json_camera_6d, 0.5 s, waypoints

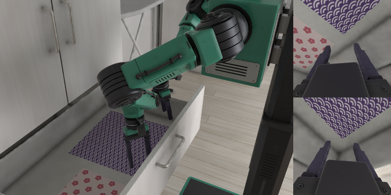R 89 66 1285, 21 79 58, -34 -50 80, 55. L -23 230 1057, 11 95 28, 92 -20 34, 56. Camera 1369, 0 -85 -53
{"right": {"position": [0.089, 0.066, 1.285], "rotation": [-0.917, 0.365, -0.164, -0.340, -0.495, 0.799], "gripper": 0.055}, "left": {"position": [-0.023, 0.230, 1.057], "rotation": [-0.377, -0.222, 0.899, 0.920, -0.204, 0.336], "gripper": 0.056}}

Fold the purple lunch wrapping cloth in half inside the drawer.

{"right": {"position": [0.124, 0.111, 1.329], "rotation": [-0.918, 0.359, -0.167, -0.340, -0.500, 0.797], "gripper": 0.055}, "left": {"position": [-0.013, 0.266, 1.084], "rotation": [-0.334, -0.219, 0.917, 0.937, -0.179, 0.299], "gripper": 0.056}}
